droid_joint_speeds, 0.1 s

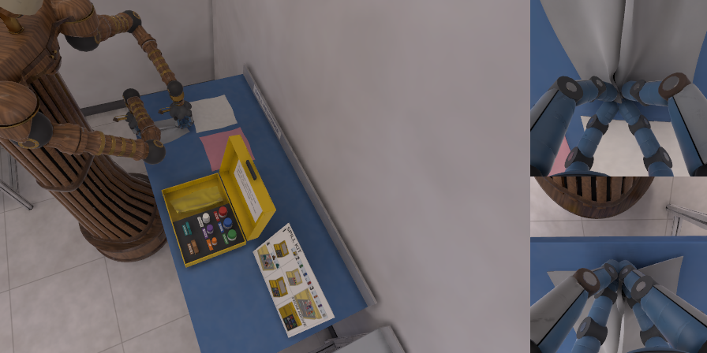R joints -20 50 -103 97 51 -88 53, 177 253 848, -1 -7 -100, 32 94 -7, 6, tips 0 -10 183, 9 1 183, 0 15 181, -10 0 184. L joints 90 66 -133 124 42 -69 32, 400 356 849, 7 -3 -100, -94 32 -8, 13, tips 0 19 177, 15 0 176, 0 -14 175, -14 0 175. Torso joints 513. Base. Camera 793 -830 2392, 6 50 -86, 99 7 11

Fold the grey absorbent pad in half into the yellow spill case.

[0.03, 0.11, -0.05, 0.12, 0.08, 0.03, 0.09, 1.00, 0.000, 0.000, 0.000, 0.000, 0.000, 0.000, 0.000, 0.000, 0.000, 0.000, 0.000, 0.000, -0.07, 0.05, 0.10, 0.06, 0.16, -0.13, 0.01, 0.94, 0.000, 0.000, 0.000, -0.011, -0.006, 0.000, 0.000, 0.000, 0.000, 0.000, 0.000, 0.000, 0.005, 0.000, 0.000, 0.00]
